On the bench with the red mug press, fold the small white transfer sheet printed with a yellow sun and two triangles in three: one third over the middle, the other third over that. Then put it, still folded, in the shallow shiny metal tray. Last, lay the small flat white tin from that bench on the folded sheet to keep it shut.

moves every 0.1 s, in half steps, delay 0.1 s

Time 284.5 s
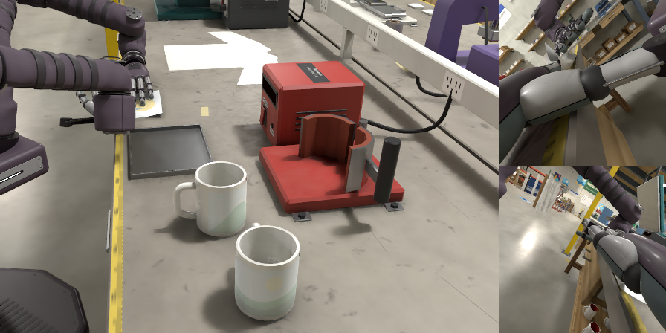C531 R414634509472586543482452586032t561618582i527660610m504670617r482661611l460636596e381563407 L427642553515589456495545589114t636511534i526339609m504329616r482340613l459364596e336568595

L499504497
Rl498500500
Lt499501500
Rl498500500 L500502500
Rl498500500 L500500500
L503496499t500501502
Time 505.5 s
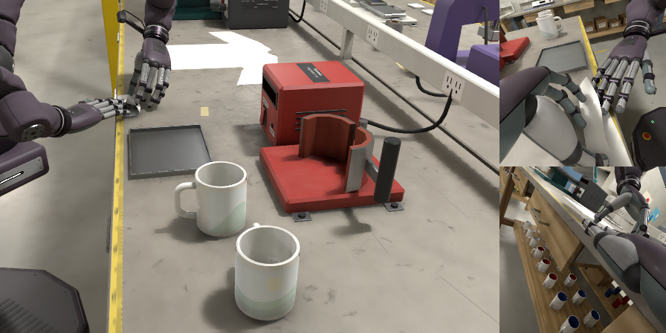C531 R408639504507590543545459579032t561618583i527659610m504671616r481661611l459636596e364543396 L433620536465590474468515594062t516507640i521409641m504450641r488408636l472406621e366531571

R492500455
R493500453r501500500
R493500453
R494496456
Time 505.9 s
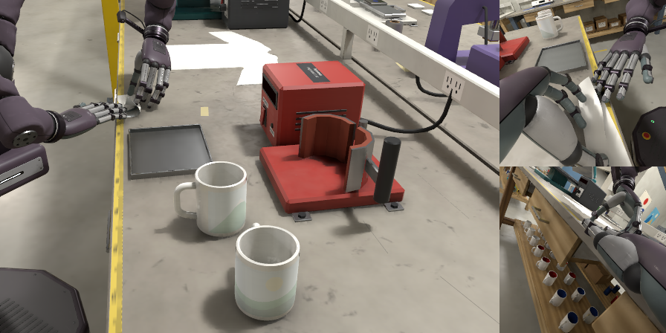C531 R407639498507590543545458579032t561618583i527659610m504671616r482662611l459636596e362544391 L433620536465590474468515594062t516507640i521409641m504450641r488408636l472406621e367531571

R494494461
R493494471
hold
hold
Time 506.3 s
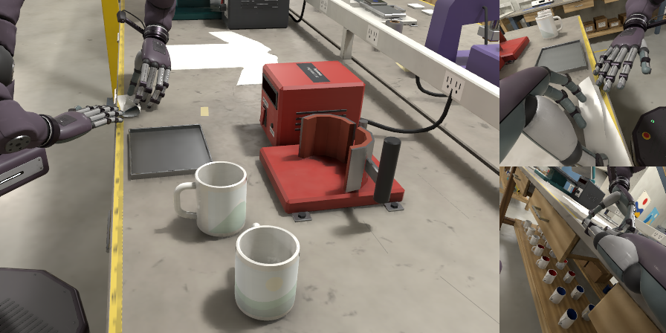C531 R406638493507590543545458579032t561618583i527659610m504671616r482661611l459636596e358546384 L433620536465590474468515594062t516507640i521409641m504450641r488408636l472406621e367531571

hold
hold
L496500500499500497500
L494500499500500496500
L494500499504500493500
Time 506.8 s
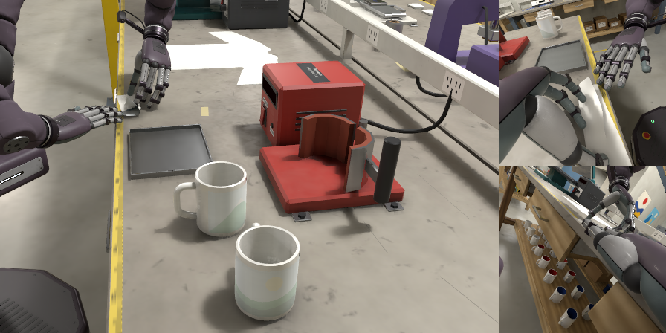C531 R406638492507590543545459579032t561618583i527659610m504671616r482661611l459636596e358546384 L433620536466590474468515594062t516507640i521409641m504450641r488408636l472406621e366530571

L492500498506502489500
L492502498507502486500
L490502497510504485500
L490502497511504483500
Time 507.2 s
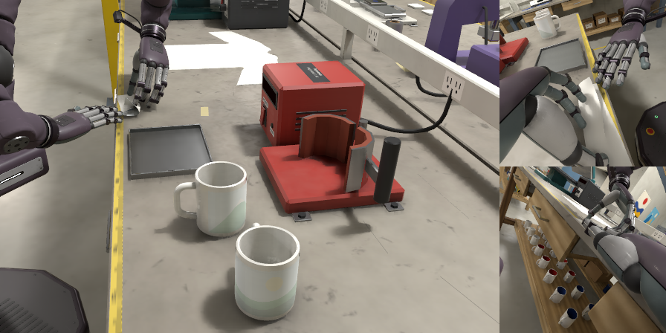C531 R406638492507590543545459579032t561618583i527659610m504671616r482661611l459636596e358546384 L433620536470593477470514594062t516506640i521409641m504450641r488408636l472406621e364529569

L489502494512504481500
L489502494512504481500
L489500494512504481500
L489502494512504481500
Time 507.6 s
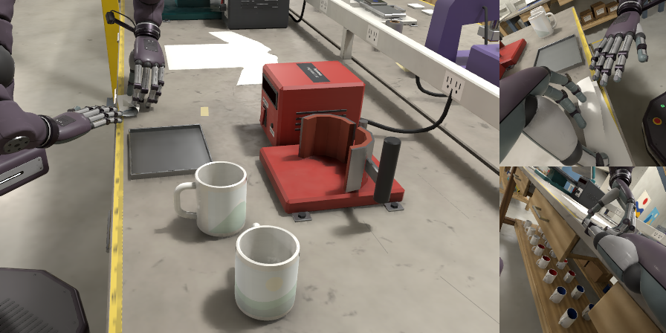C531 R406638492507590543545459579032t561618583i527659610m504671616r482661611l459636596e358546384 L432620535479597485473509596062t516506640i521409641m504450641r488408636l472406621e358527567

L489502494512504481500
L488502493512504481500
L489500494514504482500
L490500493511504483500
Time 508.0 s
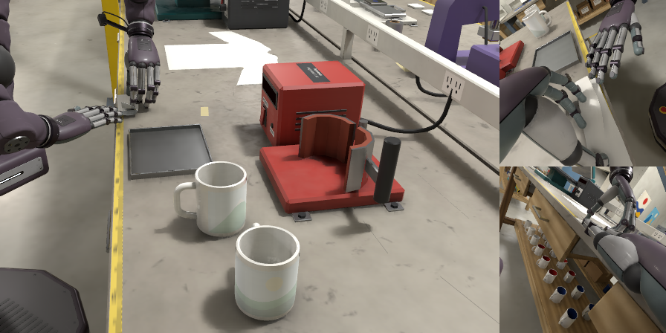C531 R406638492507590543545459579032t561618583i527659610m504671616r482661611l459636596e358546384 L431621535488599492476505597062t516507640i521409641m504450641r488408636l472406621e352526566

L492500494510502485500
L494500495508502489500
L495500497506502492500
hold
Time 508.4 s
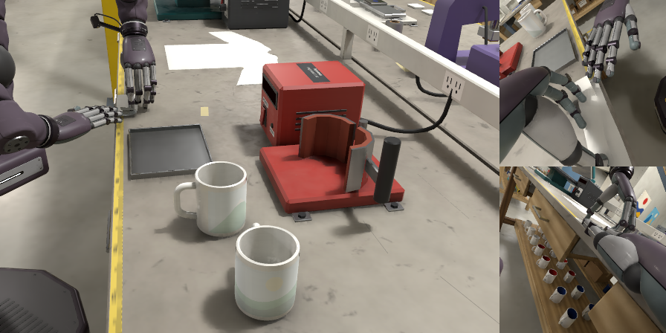C531 R406638492507590543545459579032t561618583i527659610m504671616r482661611l459636596e358546384 L431621534494600497477502597062t515507640i521409640m504451641r488408636l472406621e348526566

hold
L496500498
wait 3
L498502499
L498504499
hold
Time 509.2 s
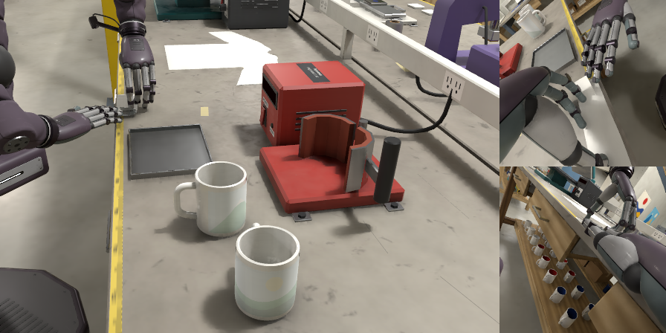C531 R406638492507590543545459579032t561618583i527659610m504671616r482661611l459636596e358546384 L431621534495600497478502597062t515507640i521409640m504451641r488408636l472406621e348526566

L496506498
hold
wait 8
R500496496499500497500
R501494494498500495500
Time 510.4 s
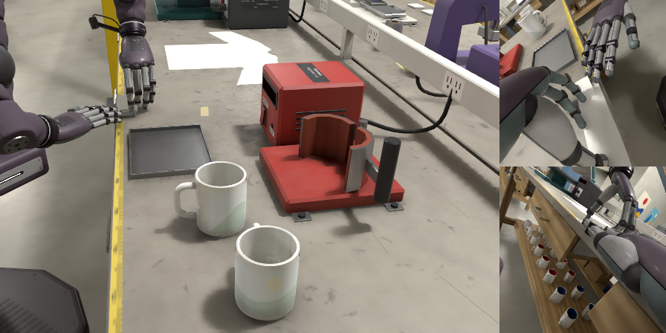C531 R406638492507590543545459579032t561618583i527659610m504671616r482661611l459636596e358546384 L431621534496600497478502597062t515507640i521409640m504451640r488408636l472406621e348527566

R503490490497500492500
R506488489496498491500
R511486488495496488500
R518484487496496486500
